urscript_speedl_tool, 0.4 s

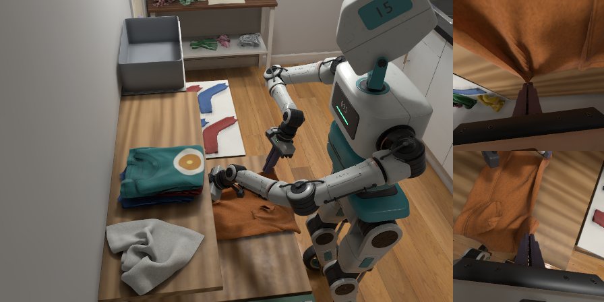R 162 1145 1195, -31 95 -6, -38 -7 92, 3. L -128 1194 1106, -63 72 29, -23 18 -96, 2. Base. Camera 2006, 0 66 75, 100 0 0

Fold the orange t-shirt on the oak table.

speedl(in_tool([0.037, -0.090, -0.038, -0.15, -0.09, 0.17]), a=5) # right
rq_move(245) # right
speedl(in_tool([-0.007, 0.028, -0.024, 0.06, -0.02, -0.24]), a=5) # left
rq_move(252) # left
set_base([0.000, 0.000, 0.000])
